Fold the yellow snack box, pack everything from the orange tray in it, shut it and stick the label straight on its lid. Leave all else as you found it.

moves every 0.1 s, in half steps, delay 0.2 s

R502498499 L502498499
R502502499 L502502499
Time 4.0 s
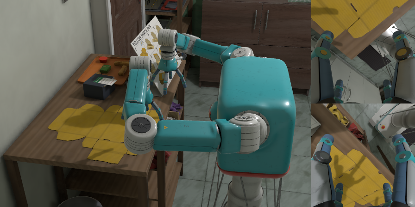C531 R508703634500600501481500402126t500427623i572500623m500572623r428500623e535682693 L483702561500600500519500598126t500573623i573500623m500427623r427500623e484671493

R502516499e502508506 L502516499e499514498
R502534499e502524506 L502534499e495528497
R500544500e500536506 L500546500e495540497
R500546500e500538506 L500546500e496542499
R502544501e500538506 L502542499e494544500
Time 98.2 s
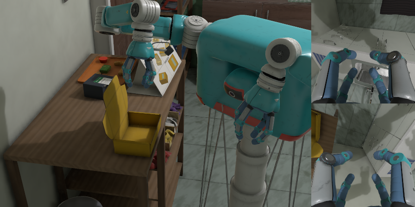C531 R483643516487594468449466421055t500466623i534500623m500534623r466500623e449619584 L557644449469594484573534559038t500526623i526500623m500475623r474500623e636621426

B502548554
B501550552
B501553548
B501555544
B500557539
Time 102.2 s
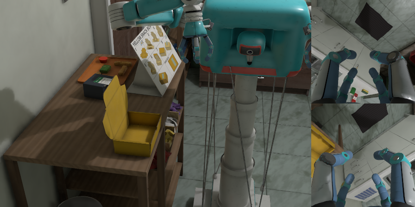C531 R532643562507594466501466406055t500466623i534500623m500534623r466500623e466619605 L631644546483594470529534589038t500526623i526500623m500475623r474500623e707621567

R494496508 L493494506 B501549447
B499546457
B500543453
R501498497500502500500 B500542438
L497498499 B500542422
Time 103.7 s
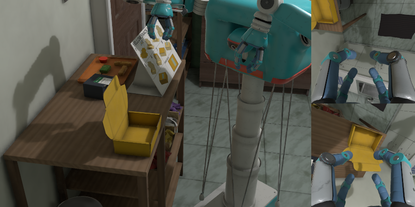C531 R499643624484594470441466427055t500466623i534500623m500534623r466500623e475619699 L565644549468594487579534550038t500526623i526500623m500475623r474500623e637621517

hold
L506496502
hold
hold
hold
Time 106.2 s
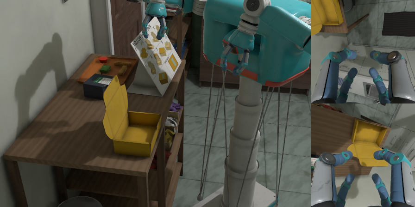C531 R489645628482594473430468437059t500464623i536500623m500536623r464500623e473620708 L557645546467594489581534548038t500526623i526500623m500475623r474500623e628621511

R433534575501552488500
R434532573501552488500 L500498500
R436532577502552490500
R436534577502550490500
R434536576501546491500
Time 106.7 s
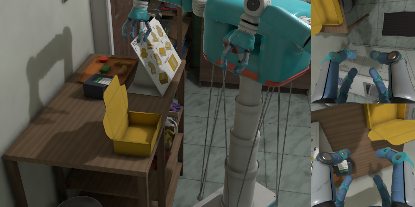C531 R471655649482597483405478478065t500461623i539500623m500539623r461500623e481621730 L557645546467594489581534547038t500526623i526500623m500475623r474500623e628621511

R434538576501540491500
R436538577503538492500
R439538577502536494500
R437538576502534494500
R440538575500534493500
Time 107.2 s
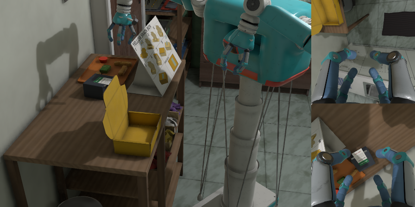C531 R454666670485598491402487517065t500461623i539500623m500540623r460500623e489618743 L557645547467594489581534547038t500526623i526500623m500475623r474500623e628621511

R442540576500536493500
R447544580502536494500
R459548583503536492500
R471552587503534492500
R486556586501528496500
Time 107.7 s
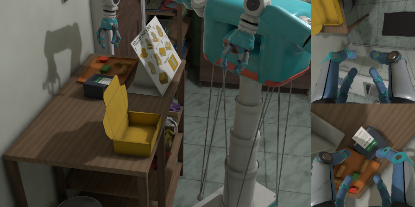C531 R438678691490599496413493548065t500461623i539500623m500540623r460500623e492618747 L557645546467594489581534547038t500526623i526500623m500475623r474500623e628621511

R499558585501524496500
R515558584501520496500
R525560583500518497500
R530560579500518497500 L503496500
R533560579502518497500
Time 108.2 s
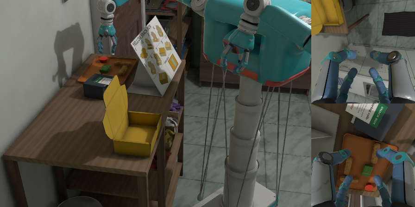C531 R438697716495600498428498569065t500461623i539500623m500540623r460500623e498615751 L557645547467594489581534547038t500526623i526500623m500475623r474500623e627621511

R534560580502518497500
R535560578501518496500
R535560578501518496500
R533556575501518496500
R521532547
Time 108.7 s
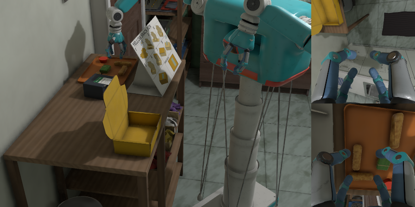C531 R447714737499600500440500580065t500461623i539500623m500540623r460500623e500614754 L557645546467594489581534547038t500526623i526500623m500475623r474500623e628621511

R509508516
hold
hold
R502520494
R505546489500502500500
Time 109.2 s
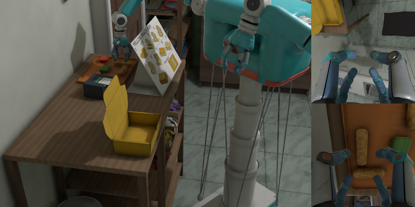C531 R450719743500600500444500583065t500461623i539500623m500540623r460500623e501615754 L557645546467594489581534547038t500526623i526500623m500475623r474500623e628621511

R507556490
R506554492
R505550496e486538495
R503544500e486534492
R500526500
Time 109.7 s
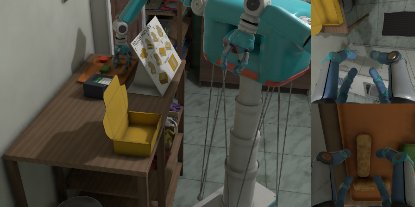C531 R451732741501600500445500584065t500461623i539500623m500540623r460500623e497626754 L557645546467594489581534547038t500526623i526500623m500475623r474500623e628621511

hold
hold
hold
Rt500505500i496500500m500496500r504500500
R500498500t500512500i489500500m500488500r512500500
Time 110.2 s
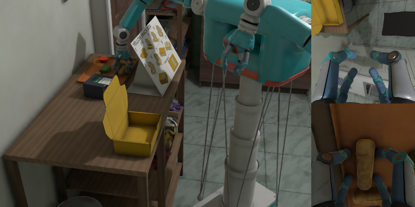C531 R451737741500600500445500584065t500461623i539500623m500539623r461500623e496628753 L557645546467594489581534547038t500526623i526500623m500475623r474500623e628621511

Rt500512500i488500500m500488500
Rt500506500i489500500m500489500r511500500
Rt500504500i496500500m500494500r505500500
Ri499500500m500499500r501500500
Rt500508497i491500497m500491497r509500497
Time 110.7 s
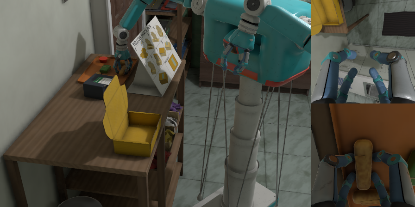C531 R451737741500600500445500584043t500472624i528500623m500528623r472500623e496629753 L557645546467594489581534547038t500526623i526500623m500475623r474500623e628621511

R502496501t500514494i482500493m500482492r517500493
R502494501t500515493i479500491m500478490r520500491
R500490500t500513494i481500492m500481492r517500492
R500480500t500514494i480500491m500480492r518500492
R498444499i479500491m500480491r518500492
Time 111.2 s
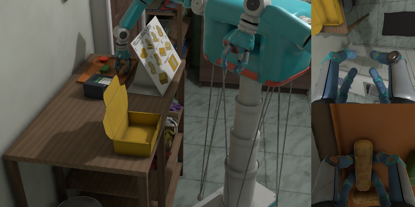C531 R451736741500600500445500584037t500476622i526500622m500526622r475500622e496628753 L557645546467594489581534547038t500526623i526500623m500475623r474500623e628621511

R496410492499498502500
R486404468499492502500i481500491m500491496r508500497
R477418442498484503500t500512495i482499492m501493497r506499498
R468438424498478503500i483499493m501494498r505499499
R463450413498476503500t500511496i484499494m502495499r504498499
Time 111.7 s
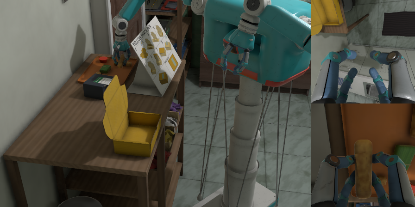C531 R449719736499600499441500581029t500476622i525500622m500519620r482500619e499616753 L557644546467594489581534547038t500526623i526500623m500475623r474500623e628621511

R461452409498474503500i484498494m502495499r504498499
R463452410497474505500t500510496i485498494m502495498r504498499
R463452410497476505500i486497494m503496498r503497499
R463452410497476505500t500509497i487497495m503497499r502497499
R466452408498474503500t500508497i487497495m503498499r501497499
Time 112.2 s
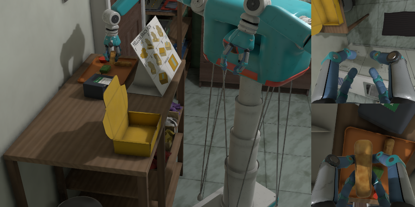C531 R437704710495600496423499564030t500476622i525500622m500520621r481500621e494621749 L557645546467594489581534547038t500526623i526500623m500475623r474500623e628621511

R473452406498472503500i488497495m503499499r501497500
R489454404497472505500i488497495m503499499r500497500
R508456405495470507500i488497495m504499500r500496500
R530458409495468507500i487496495m504498500r501496500e484500477
R549462412495468504500t500509496i486496494m504497499r502496499e486494478
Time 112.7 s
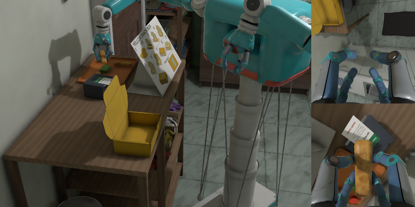C531 R432694687493599493410497544031t500476622i526500622m500521621r480500621e486628740 L557645546467594489581534547038t500526623i526500623m500475623r474500623e628621511

R562466421495470504500i486496494m504497499r502496499
R571470423497470505500i487496494m504498499r501496499
R576474426497470505500i486496494m504498499r502496499
R576478426497470505500t501510496i485496494m505497499r503495499
R575488423495470504500t501512495i483495493m505495498r504495499
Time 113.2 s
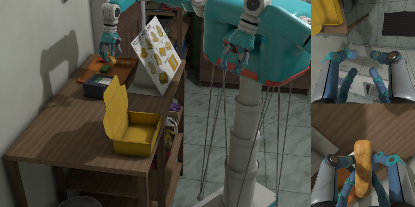C531 R447685664491599487402493517031t500476622i525500622m500520621r480500621e483627736 L557645546467594489581534547038t500526623i526500623m500475623r474500623e628621511

R575500423495470504500i483495493m505495498r504495499
R574512425498472503500i483495493m505496499r503495499
R572524426498472503500t501511496i483495493m505497499r502495499
R569534426497474505500t501511496i483495493m505497499r502495499e478538441
R566540429497474505500t501511496i484495493m506498499r501494499e481538436
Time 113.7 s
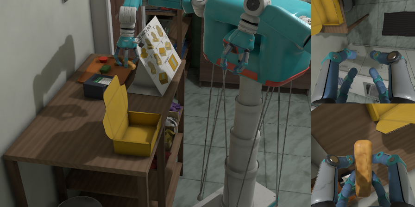C531 R467686643491598481401489489030t500476622i525500621m500520621r481500621e477635724 L557645546467594489581534547038t500526623i526500623m500475623r474500623e628621511

R566542429497472505500t501510496i484495493m506499499r501494500e485542431
R563542427496472502500t501510496i484495494m506499500r500494500
R549542420496474502500t501510496i485495494m506499500r501494500
R532542412497476505500t501510496i485495494m506498500r501494500
R511538408497482505500t501510496i485495494m506498499r501494500
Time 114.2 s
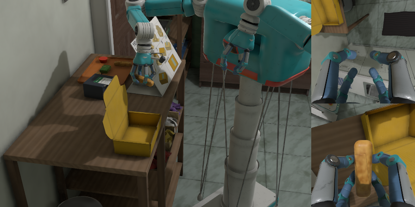C531 R483698623493597477407485465031t500476622i525500621m500520621r480500621e473646704 L557645546467594489581534547038t500526623i526500623m500475623r474500623e628621511

R493534405498488503500t501510496i485495494m506498499r501494499
R479532405499492502500t501510496i485495494m506499499r501494499
R470528406499494502500t501510496i485495494m506499499r501494499
R466528405498492503500t501510496i485495494m506499499r501494500
R466528405498492503500i484495493m506498499r502494499
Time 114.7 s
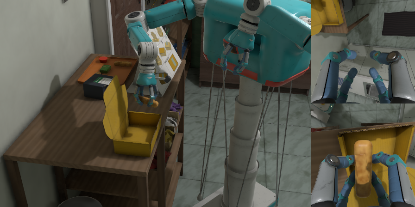C531 R483709597494597474413483454031t500476622i525500621m500520621r480500621e476654680 L557645546467594489581534547038t500526623i526500623m500475623r474500623e628621511

R466526405498494503500t501511495i483495493m506497499r502494499e535502408
R467524411498494503500t501511495i483494493m506497499r502494499
R480512445t501511495i483494492m506498499r502494499
R493500483t500510497i487500496m500489495r511500496
Rt500508497i489500496m500491496r509500496
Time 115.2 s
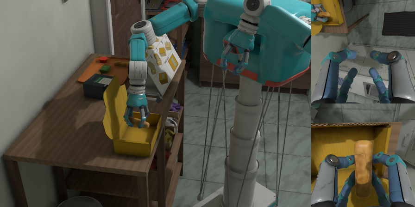C531 R474717572494596473417481448026t500479621i521500620m500519620r481500620e486656657 L557645546467594489581534547038t500526623i526500623m500475623r474500623e628621511

Rt500508498i490500497m500494498r505500498
R502504501t500502500i498500500m500508504r492500504 L502498501
R503534500t500500501i500499501m501511505r489499505
R503564502i500500501m500507503r492500503
R503572502t500501500
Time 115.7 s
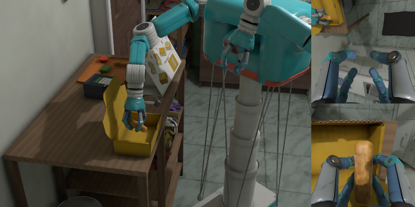C531 R473719572494596473417480448025t500478622i522500622m500517620r483500620e486658657 L557645546467594489581534547038t500526623i526500623m500475623r474500623e628621511

R502560501t500500499i500500499m500502500r498500500
R502544501i501500499r498500500
R500528503t500499500i501500500m500503501r498500501
R502512501t500501500i499500500m500501500r499500500
Rt500502500i497500499m500498499r502500499
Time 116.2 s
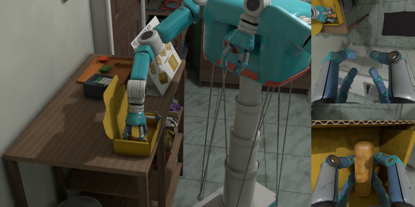C531 R474736572494596473417481448033t500477622i524500622m500523622r477500622e492665654 L557645546467594489581534547038t500526623i526500623m500475623r474500623e628621511

Rt500503500i495500499m500496499r504500499
Rt500502500m500497499r503500499
hold
R499496502t500501500i499500500m500500499r499500500
R500492503t500499500i502500500m500502500r498500500
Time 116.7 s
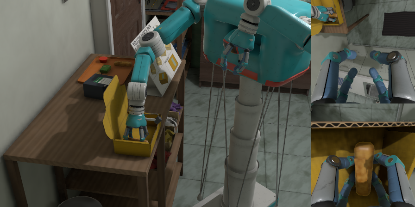C531 R474736572495596473417481448030t500478622i523500622m500522622r479500621e492666654 L557645546467594489581534547038t500526623i526500623m500475623r474500623e628621511

R500488503t500497500i503500500m500503501r496500501
R502478501500498500500t500496500i504500500m500505501r495500501
R502442501t500495500i505500500m500505500r495500500
R504406505500500500500t500493500i507500500m500507500r493500500e466454518
R511402530t500494501m500506501r494500501e454452541
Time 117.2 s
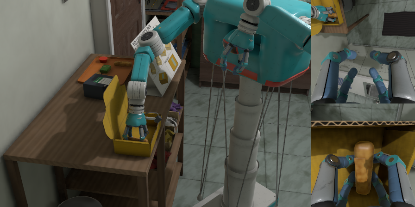C531 R474733572495596473417481448038t500475622i527500622m500526622r474500622e490663656 L557645546467594489581534547038t500526623i526500623m500475623r474500623e628621511

R523420558t500496501i504500501r495500501
R530442582501500498500m500503501
R535458597t500499500
R537466601504498498500t500499500m500501500
R537464601
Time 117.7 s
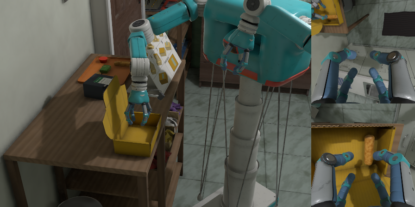C531 R479712585494596473417480448051t500468623i533500623m500532623r468500623e478655674 L557645546467594489581534547038t500526623i526500623m500475623r474500623e628621511

R534460602
R526460603e485466592
R507456602504498498500e490460595
R485452599e498456594
R463450591504498498500e504450588
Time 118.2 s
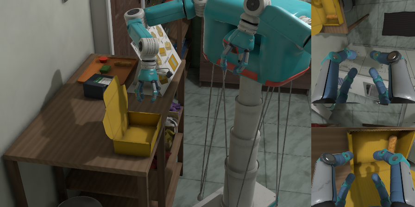C531 R486701616494597475418481446053t500467623i533500623m500533623r467500623e473647699 L557645546467594489581534547038t500526623i526500623m500475623r474500623e628621511

R446448581506496499500
R436448577507496497500
R433450575506498499500
R432456577506498499500
R431462578506496499500
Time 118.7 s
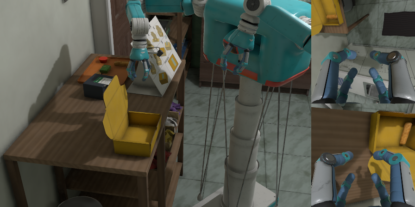C531 R473690636496598479419484443053t500467623i533500623m500533623r467500623e476634722 L557645546467594489581534547038t500526623i526500623m500475623r474500623e628621511

R427474581506496499500
R424488581506496499500
R422502580506496502500
R423512578506498502500
R425518579507498500500
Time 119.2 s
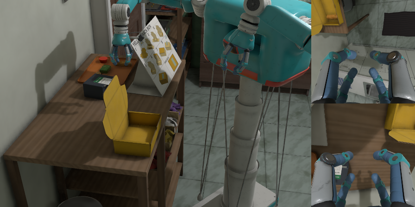C531 R454683658498599483421488440053t500467623i533500623m500533623r467500623e482627734 L557645546467594489581534547038t500526623i526500623m500475623r474500623e628621511

R425522579507496500500
R430528583507496500500
R436532585504496501500e504506508
R444540588506496502500e504508508
R453544589507496500500e500510503
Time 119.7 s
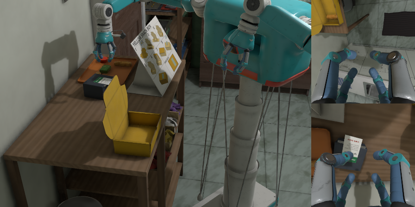C531 R432691682499599489423492436053t500467623i533500623m500533623r467500623e484628738 L557645546467594489581534547038t500526623i526500623m500475623r474500623e628621511

R463552591507496500500
R470554589507496500500
R476556590507496500500
R480558591507496500500
R483560591509496501500
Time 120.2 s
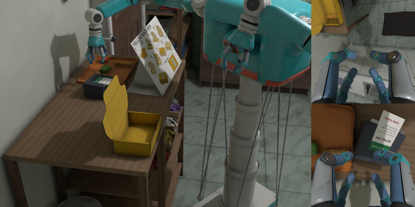C531 R422706706500600495426497433053t500467623i533500623m500533623r467500623e484633739 L557645546467594489581534547038t500526623i526500623m500475623r474500623e628621511

R483556583509496501500
R491532552
R497508518
hold
hold
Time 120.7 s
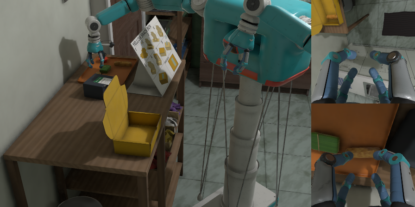C531 R418718722500600500427500431053t500467623i533500623m500533623r467500623e484640739 L557645546467594489581534547038t500526623i526500623m500475623r474500623e628621511

hold
hold
R498520499500498500500t500493500i506500500m500507500r493500500
R495544497500496500500
R495556497500496500500
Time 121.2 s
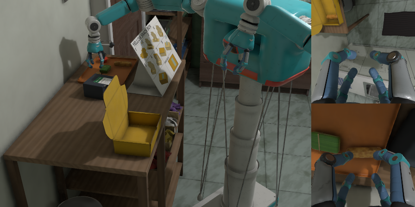C531 R418719722500600500428500431056t500465623i534500623m500534623r466500623e484641738 L557645546467594489581534547038t500526623i526500623m500475623r474500623e628621511

R495552497500496500500
R498550499
R500544500
R502526501
hold
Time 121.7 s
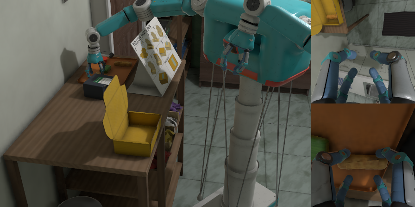C531 R417735721500600500429500429066t500460623i539500623m500540623r461500623e482652731 L557645546467594489581534547038t500526623i526500623m500475623r474500623e628621511

hold
hold
Rt500504500i496500500m500496500r504500500
R500498500t500512500i488500500m500488500r512500500
Rt500512500i488500500m500488500
Rt500502500i497500500m500497500r502500500
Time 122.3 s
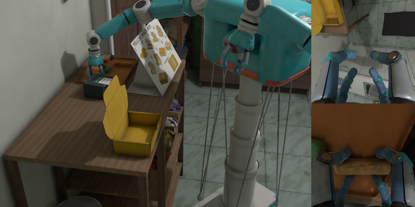C531 R417736721500600500429500429057t500465623i535500623m500536623r465500623e482653731 L557645546467594489581534547038t500526623i526500623m500475623r474500623e628621511

Rt500507498i489500497m500489497r510500498
Rt500502499i497500499m500498499r502500499
Rt500508498i489500497m500489497r510500497
Rt500512496i482500493m500482493r517500494
Rt500515494i478500490m500478490r521500491
hold
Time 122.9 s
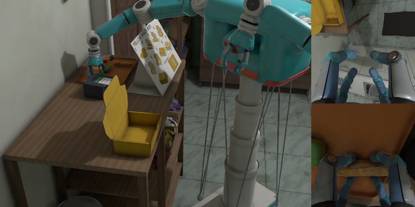C531 R417736721500600500429500429040t500473622i526500623m500527622r473500622e482653731 L557645546467594489581534547038t500526623i526500623m500475623r474500623e628621511

R502494501m500480491r519500492
hold
R500494503
R502490501
R500480500
R501444498
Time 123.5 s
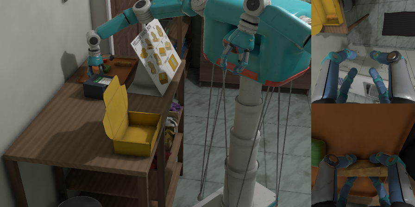C531 R417735721500600500429500429037t500475622i525500622m500525622r475500622e482652731 L557645546467594489581534547038t500526623i526500623m500475623r474500623e628621511

R504406491500498500500
R510396468499488502500e505430531
R517408441499476502500e505436518
R521422424497470500500
R522428416497468500500
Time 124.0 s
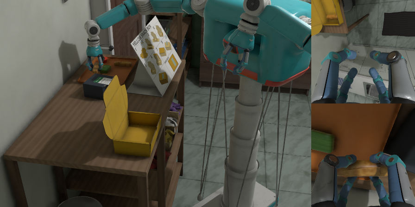C531 R418717716499600500434499425037t500475622i525500622m500525622r475500622e484638738 L557645547467594489581534547038t500526623i526500623m500475623r474500623e628621511

R526432413497468500500
R529430413499468502500
R536436413499466502500
R545442412496466502500
R555450414497470500500
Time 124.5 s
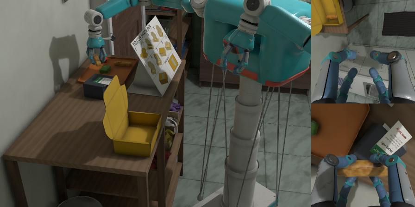C531 R425698693498600498460497409037t500475622i525500622m500525622r475500622e483630736 L557645546467594489581534547038t500526623i526500623m500475623r474500623e628621511

R563454417497472500500
R569462419497472500500
R574468422499472502500e491488481
R577472422499474502500e489494480
R579474421497474500500e485502470
